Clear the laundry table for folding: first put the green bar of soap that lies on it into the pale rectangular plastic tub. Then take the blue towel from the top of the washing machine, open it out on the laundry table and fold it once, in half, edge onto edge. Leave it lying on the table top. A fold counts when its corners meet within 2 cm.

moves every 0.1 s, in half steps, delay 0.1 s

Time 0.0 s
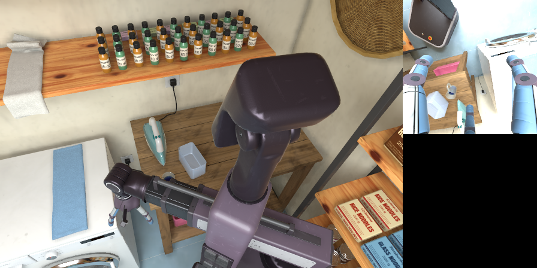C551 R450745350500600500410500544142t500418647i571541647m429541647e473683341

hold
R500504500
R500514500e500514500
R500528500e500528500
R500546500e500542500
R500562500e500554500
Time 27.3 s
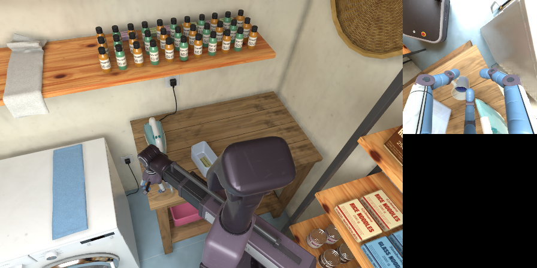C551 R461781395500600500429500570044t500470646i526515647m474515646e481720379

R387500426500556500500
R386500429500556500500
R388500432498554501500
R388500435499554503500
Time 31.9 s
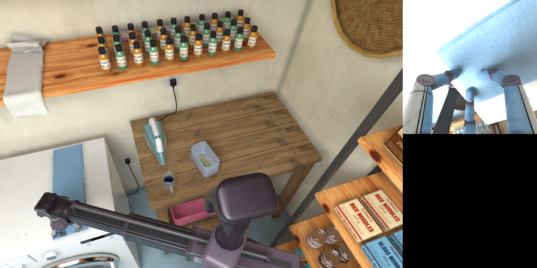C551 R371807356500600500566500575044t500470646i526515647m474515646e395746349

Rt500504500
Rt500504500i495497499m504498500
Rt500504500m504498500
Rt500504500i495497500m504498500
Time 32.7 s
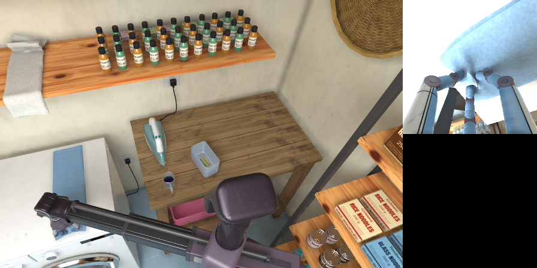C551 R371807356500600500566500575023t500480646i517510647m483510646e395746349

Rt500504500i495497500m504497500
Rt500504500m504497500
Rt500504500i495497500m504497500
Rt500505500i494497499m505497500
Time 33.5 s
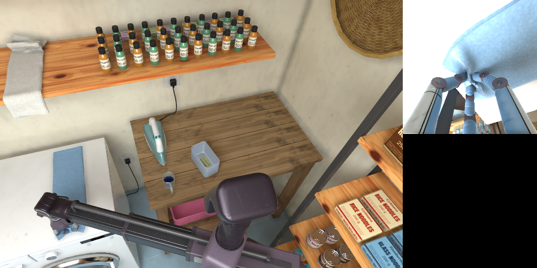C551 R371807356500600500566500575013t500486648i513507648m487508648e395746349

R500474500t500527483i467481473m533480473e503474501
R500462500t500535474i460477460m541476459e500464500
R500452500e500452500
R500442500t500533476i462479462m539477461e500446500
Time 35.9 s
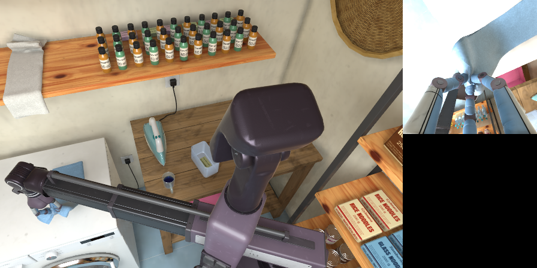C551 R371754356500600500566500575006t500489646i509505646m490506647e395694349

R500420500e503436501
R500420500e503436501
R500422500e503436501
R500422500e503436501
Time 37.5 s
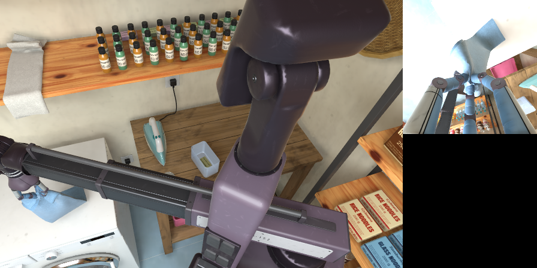C551 R371723356500600500566500575006t500489646i509505646m490506647e395661349

hold
hold
hold
hold
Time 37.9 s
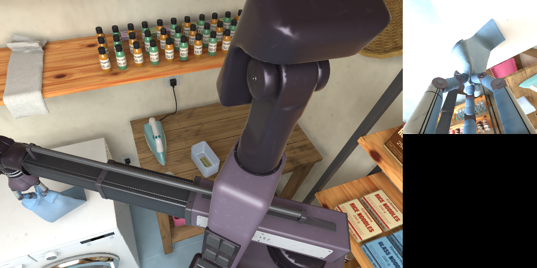C551 R371723356500600500566500575006t500489646i509505646m490506647e395661349

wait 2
R508500498500494500500
R515500493500484500500
R526500489500470500500
R534500486500458500500
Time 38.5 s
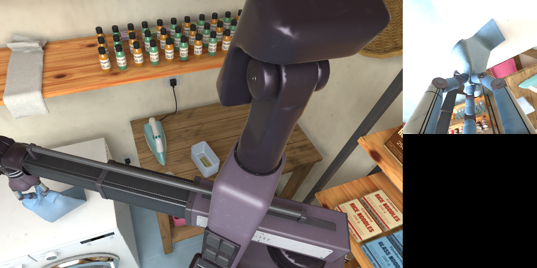C551 R372723355500600500563500578006t500489646i509505646m490506647e397661349

R540500485500450500500
R542500484500446500500
R543500483500444500500
R542500481500444500500
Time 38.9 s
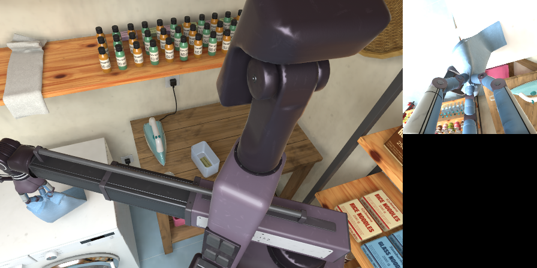C551 R377723353500600500545500590006t500489646i508506646m489505647e401661347

R542500481500444500500
R543500483500446500500
R542500484500446500500
R542500484500446500500i465477463
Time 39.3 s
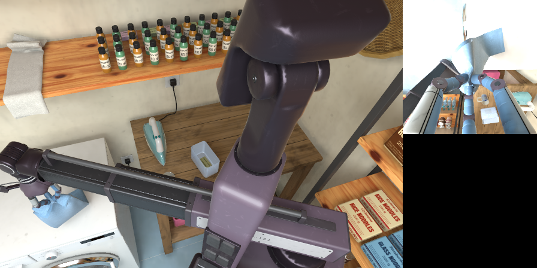C551 R383723351500600500517500599006t500490646i507507646m488504647e408661344

R542500484500444500500
R540500485500444500500
R540500485502444499500
R538500486502446499500
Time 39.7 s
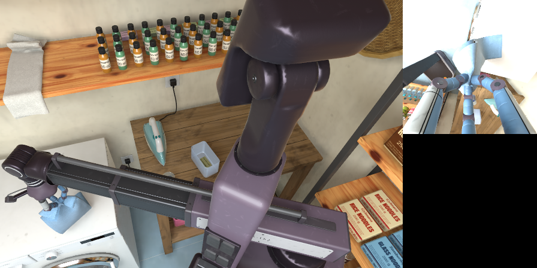C551 R389723348500600500488500599006t500490646i505507646m487503647e414661342

R539500488502446496500
R538500489502446496500
R536500490502444496500
R534500491503444498500
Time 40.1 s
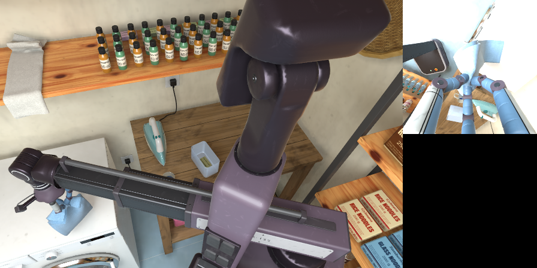C551 R396723346501600502457499590006t500490646i503508645m487502647e420661339

R534500491503444498500t500531477
R533498492504446495500
R533498492504446495500
R531498493504446495500
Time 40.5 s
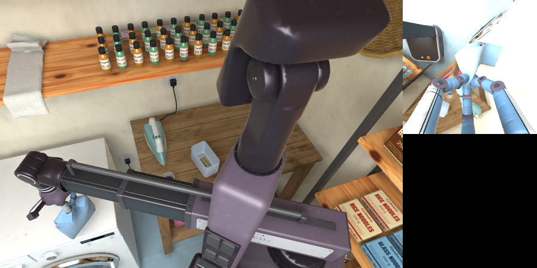C551 R400723345501600503436498577006t500490646i502509645m486501647e424661337

R532498495505446492500i471475465
R531498497506446491500
R533496501510446489500
R536496506512448488500
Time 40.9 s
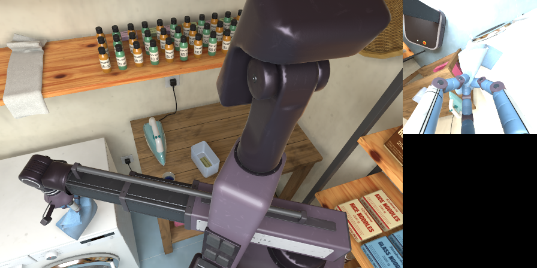C551 R406723344504600507415499553006t500491645i500509644m485500647e428661334

R541494513516450483500
R545490519519454481500
R549486526523458476500i474474467
R553480533528462473500
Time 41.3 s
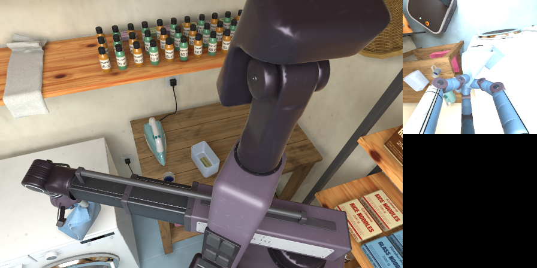C551 R411722346508599515405503532007t500491645i498510643m485499647e431661332

R555474539532466471500
R556466545535472469500
R557458552540478469500
R558450556541482468500
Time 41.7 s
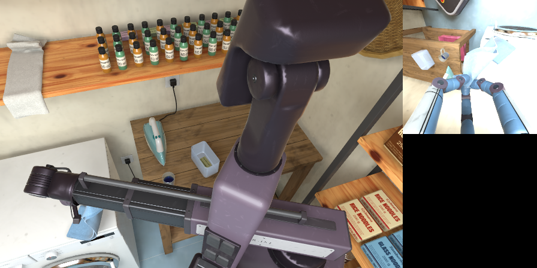C551 R419719352517593532402513515007t500491645i497510643m484499647e433661328

R557442559544486468500
R558434561546490467500m545485460
R558428563547494469500i476474469
R559422565547496469500
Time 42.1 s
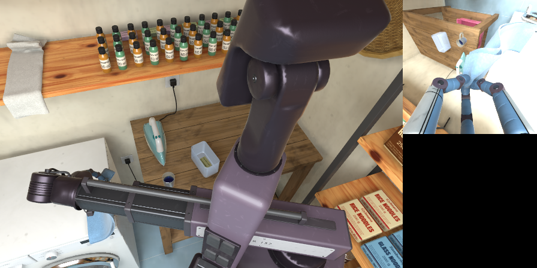C551 R429709363529578555405528511007t500492645i496510642m484498647e436661325

R561416566548498471500
R563410569547500469500
R567404571547502469500
R572400575547504469500
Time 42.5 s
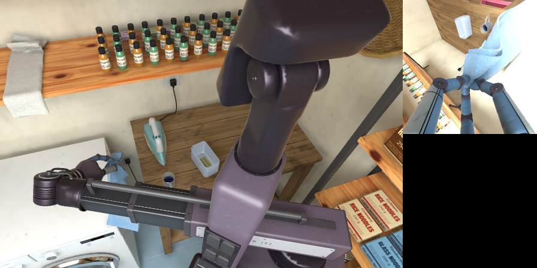C551 R438697373538558572409539517007t500492645i496510642m484498647e440661325

R576398578547506469500
R581400579544506468500
R587402580541510470500i478475471
R591408583537512473500
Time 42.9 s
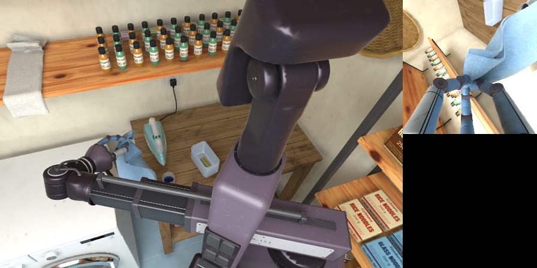C551 R448684384547536581416546528007t500492644i495510641m484498647e444661329

R597416586535516476500t500528479
R603424587531518478500
R610434587526522482500
R614444587523522484500i479475473
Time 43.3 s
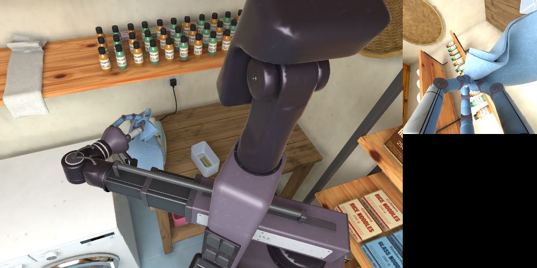C551 R463670397556514582425551543007t500493644i494510640m484498647e452661340

R617454588518524487500
R620464588515524491500
R624472588512526493500
R626480587509528495500
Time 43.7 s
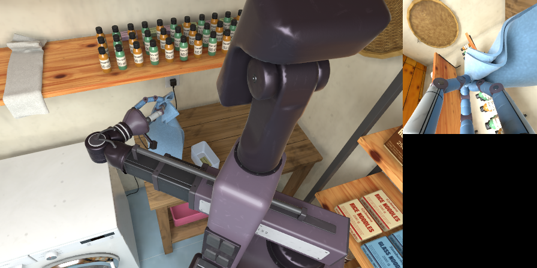C551 R480663410566502575435551556007t500493644i494509640m484498647e462661354

R629484588506528494500
R629488585504528495500
R629492585503526498500
R631496584502526499500
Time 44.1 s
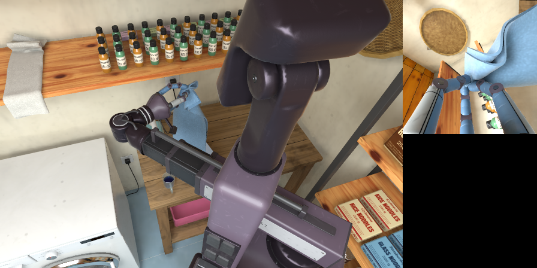C551 R499660423576497565445550567007t500492644i494509639m483497647e474661370

R632498581502526499500
R633500580501526502500
R634504577499524503500
R634508577499522503500
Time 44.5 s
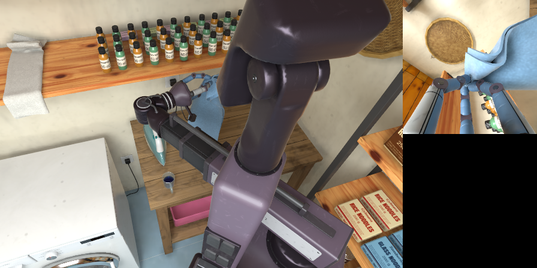C551 R519659436584496554455550574007t500492645i494509639m483497647e486661386

R636512576499522506500
R631512572499522506500
R611512559499518506500
R584508545498512504500
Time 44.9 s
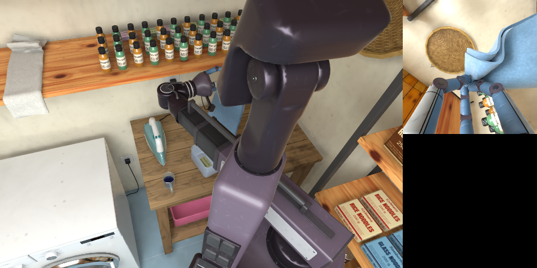C551 R540661447590499544463550578007t500492645i494508639m483497647e500661401

R551506525
R524502513498504501500
R509500504500502500500
hold
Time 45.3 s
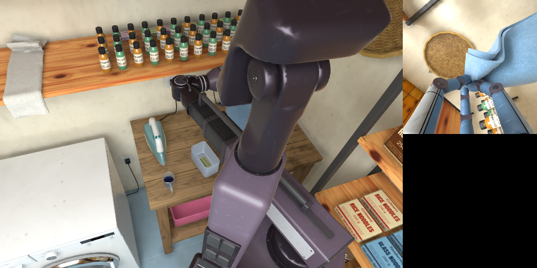C551 R550662453592501539466550580007t500492645i494508639m483497647e507661408

hold
R500500500
hold
hold
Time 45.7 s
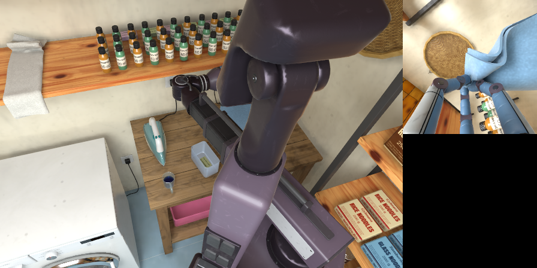C551 R550662453592500538467550580007t500492645i493508639m483497647e507661408

hold
hold
hold
hold
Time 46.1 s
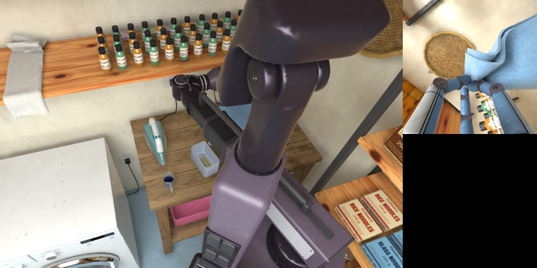C551 R550662453592501538467550580007t500492645i493508639m483497647e507661408

hold
hold
hold
hold
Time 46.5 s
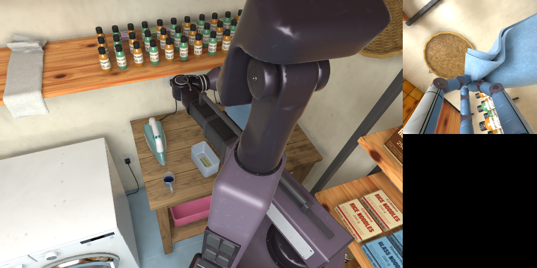C551 R550662453592501538467550580007t500492645i493508639m483497647e507661408

hold
hold
hold
hold
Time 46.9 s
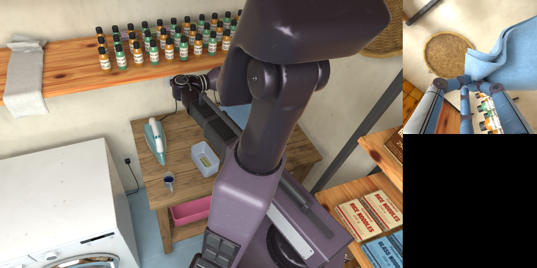C551 R550662453592501538467550580007t500492645i493508639m483497647e507661408

hold
hold
hold
hold
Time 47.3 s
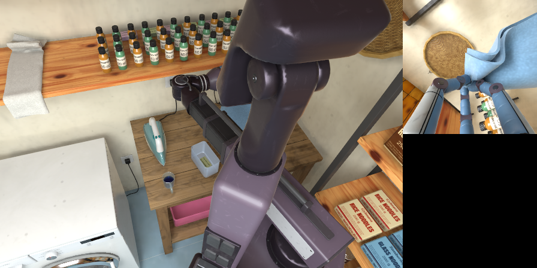C551 R550662453592501538467550580007t500492645i493508639m483497647e507661408

hold
hold
hold
hold
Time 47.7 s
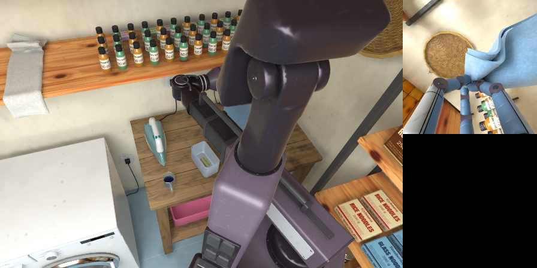C551 R550662453592501538467550580007t500492645i493508639m483497647e507661408

hold
hold
hold
hold
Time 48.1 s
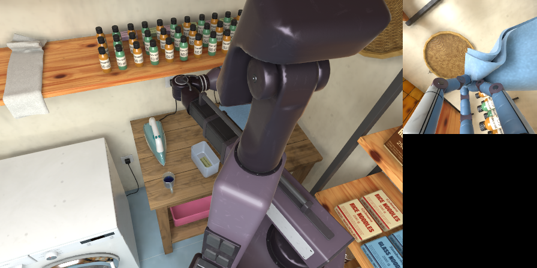C551 R550662453592501538467550580007t500492645i493508639m483497647e507661408

hold
hold
hold
hold
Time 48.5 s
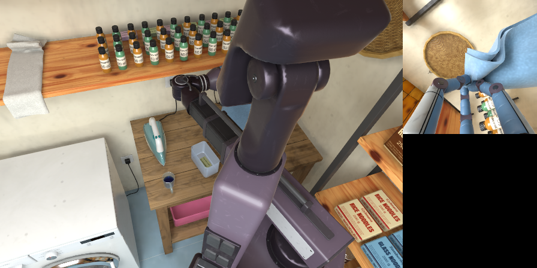C551 R550662453592501538467550580007t500492645i493508639m483497647e507661408

hold
hold
Ri480477475
hold
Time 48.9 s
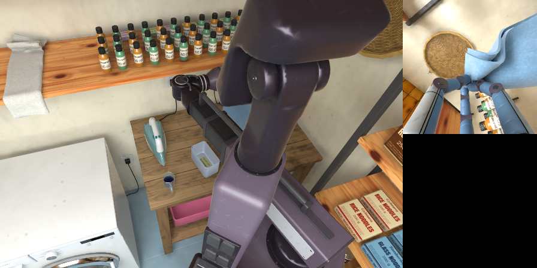C551 R550662453592501538467550580007t500492645i493508639m483497647e507661408

hold
hold
hold
hold
